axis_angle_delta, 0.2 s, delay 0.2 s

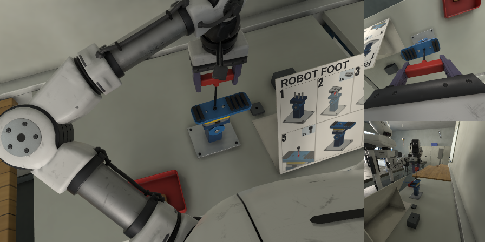R 546 -226 282, 0 0 -100, 40 92 0, 75. Base. Camera 246 33 785, 45 -23 -86, -57 -82 -8

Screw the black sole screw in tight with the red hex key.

position: -0.1 0.0 0.3; rotation: 0.00 0.00 1.00 51.1; gripper: 6.6
base: 0.0 0.0 0.0
